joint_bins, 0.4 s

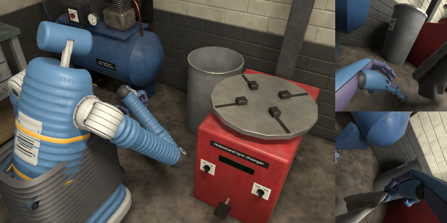R joints 62 21 -60 123 -7 -103 47, 670 0 432, 23 -23 -94, 97 14 20, 0, tips 11 38 143, 26 41 142, 7 48 145, -9 36 57. L joints 33 37 -23 92 102 -42 -5, 681 203 226, -18 -86 -47, -98 21 -1, 47, tips 15 -10 144, 23 -72 142, 6 -72 142, -9 -31 70. Torso joints 30. Camera -512 -952 1584, 66 43 -62, 54 -84 -1

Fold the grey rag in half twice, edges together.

128 128 128 128 128 128 128 1 128 128 128 128 128 128 128 128 128 128 128 128 128 128 128 128 128 128 128 103 128 128 128 128 128 128 128 128 128 128 128 128 128
